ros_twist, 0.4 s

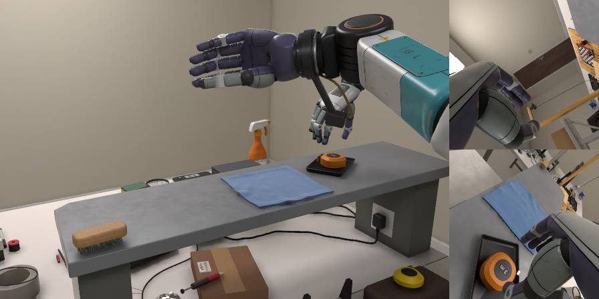R 542 -452 87, 7 -6 -100, 63 78 0, 65, tips 15 7 122, 21 87 123, 4 87 123, -12 88 120, -28 88 105. L 698 108 312, 83 54 -15, -54 84 0, 30, tips 15 -25 122, 21 -70 123, 4 -70 123, -12 -71 120, -28 -72 108. Camera 486 720 409, 27 -91 -30, -96 -28 -1

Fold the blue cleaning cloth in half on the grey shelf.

right_twist: {linear: {x: 0.068, y: 0.038, z: -0.003}, angular: {x: 0.04, y: 0.02, z: -0.61}}
right_gripper: {position: 0.042}
right_thumb: {thumb_x: 0.000, thumb_y: 0.018, thumb_z: 0.000}
right_index: {index_x: 0.000, index_y: -0.020, index_z: 0.000}
right_middle: {middle_x: 0.000, middle_y: -0.018, middle_z: 0.000}
right_ring: {ring_x: 0.000, ring_y: -0.025, ring_z: 0.000}
right_little: {little_x: 0.001, little_y: -0.023, little_z: 0.005}
left_twist: {linear: {x: 0.000, y: 0.000, z: 0.000}, angular: {x: 0.00, y: 0.00, z: 0.00}}
left_gripper: {position: 0.030}
left_thumb: {thumb_x: 0.000, thumb_y: 0.000, thumb_z: 0.000}
left_index: {index_x: 0.000, index_y: 0.000, index_z: 0.000}
left_middle: {middle_x: 0.000, middle_y: 0.000, middle_z: 0.000}
left_ring: {ring_x: 0.000, ring_y: 0.000, ring_z: 0.000}
left_little: {little_x: 0.000, little_y: 0.000, little_z: 0.000}
